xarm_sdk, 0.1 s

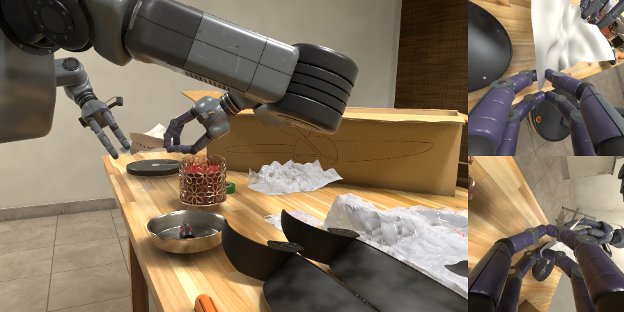R 509 -115 137, -10 81 -57, -7 57 82, 0, tips 22 -6 177, 22 7 178, -22 1 172, -22 -11 180. L 533 89 108, -13 -69 -71, -78 -37 50, 0, tips 22 4 177, 22 -11 177, -22 -8 177, -22 5 177. Camera -379 -660 296, 91 38 -18, 39 -92 0
right.set_servo_cartesian([509.3, -114.6, 137.4, 125.0, 0.2, -173.1])
right.set_gripper_position(0)
right.move_thumb(22.5, -6.0, 176.6)
right.move_index(22.1, 6.8, 177.7)
right.move_middle(-22.1, 0.6, 171.9)
right.move_ring(-22.1, -11.2, 180.1)
left.set_servo_cartesian([533.3, 88.5, 107.7, 144.8, -29.6, -45.5])
left.set_gripper_position(0)
left.move_thumb(22.2, 4.4, 177.0)
left.move_index(22.1, -11.0, 177.2)
left.move_middle(-22.1, -7.6, 176.7)
left.move_ring(-22.1, 5.1, 177.2)

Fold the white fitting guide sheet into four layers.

right.set_servo_cartesian([509.5, -116.0, 137.5, 125.1, 0.1, -173.3])
right.set_gripper_position(3)
right.move_thumb(22.5, 13.1, 166.6)
right.move_index(22.1, -23.2, 161.6)
right.move_middle(-22.1, -17.1, 163.2)
right.move_ring(-22.1, 22.7, 160.5)
left.set_servo_cartesian([533.5, 92.3, 107.5, 144.8, -29.6, -45.2])
left.move_thumb(22.6, -19.1, 164.4)
left.move_index(22.1, 22.7, 158.3)
left.move_middle(-22.1, 24.3, 158.3)
left.move_ring(-22.1, -27.3, 157.8)
